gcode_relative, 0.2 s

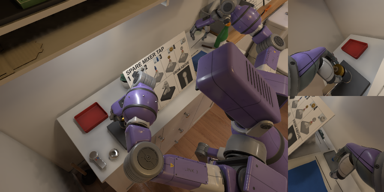R 426 -536 158, 0 0 -100, 97 26 0, 38, tips 15 20 124, 24 73 126, 7 74 125, -10 40 66. L 580 104 123, 1 -1 -100, -61 -79 0, 37, tips 14 -19 124, 24 -72 125, 6 -72 125, -10 -42 58. Camera 308 401 825, 27 -51 -82, -89 -45 -2

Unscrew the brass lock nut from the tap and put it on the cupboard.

T1 G91 G1 X0.0 Y0.1 Z0.0 A0.0 B0.0 C0.0 S38.4
T2 G91 G1 X0.4 Y-0.2 Z-0.1 A0.0 B0.0 C0.0 S22.4
T2 M100 (thumb) -0.7 1.6 0.4
T2 M100 (index) 0.2 -1.1 -0.5
